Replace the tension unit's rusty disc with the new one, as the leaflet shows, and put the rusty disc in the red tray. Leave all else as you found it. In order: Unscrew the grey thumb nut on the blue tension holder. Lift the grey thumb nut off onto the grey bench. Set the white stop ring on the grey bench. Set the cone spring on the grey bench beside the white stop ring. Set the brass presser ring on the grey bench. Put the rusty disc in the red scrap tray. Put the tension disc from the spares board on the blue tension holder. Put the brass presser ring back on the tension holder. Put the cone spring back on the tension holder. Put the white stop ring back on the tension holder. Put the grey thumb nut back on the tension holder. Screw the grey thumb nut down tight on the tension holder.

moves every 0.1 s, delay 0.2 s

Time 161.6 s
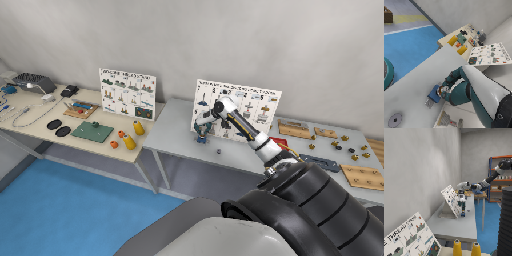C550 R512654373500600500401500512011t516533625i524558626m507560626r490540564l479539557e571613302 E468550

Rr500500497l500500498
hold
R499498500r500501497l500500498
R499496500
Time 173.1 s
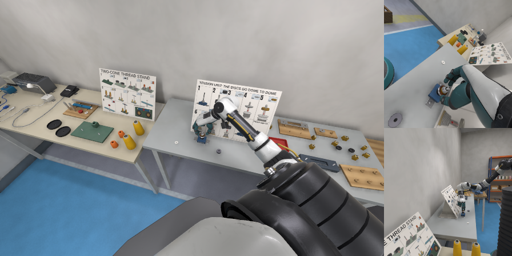C550 R512655373500600500401500512033t515523625i524570626m506570626r490540566l479539559e571613302 E468550

hold
Rt499505500i499494500m500494500
Rt499505500i499494500m500494500
Rt500505500i500494500m500494500
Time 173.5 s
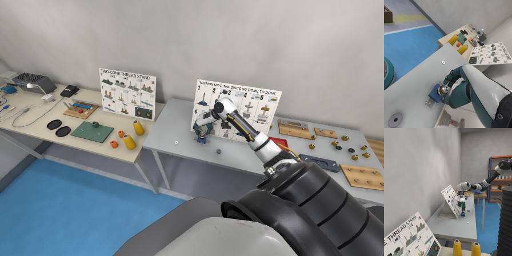C550 R512655373500600500401500512024t516527625i524565626m506566626r490540566l479539559e571613302 E468550

Rt500505500i500494500m500494500
Rt500505500i500494500m500494500
Rt500505500i500493500m500499500
Rt500500499
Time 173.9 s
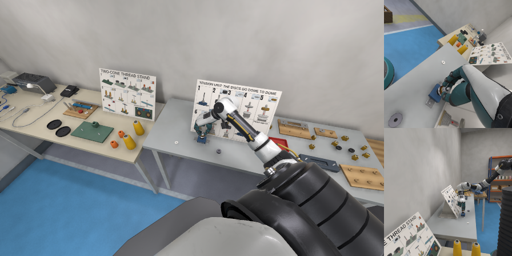C550 R512655373500600500401500512012t515532625i524559626m506559626r490540566l479539559e571613302 E468550

Rt500505498i499497498m500496498
Rt501506498i499498498m500495498r500500497l500500498
Rm500496499
Rm500496498r500500497l501500497
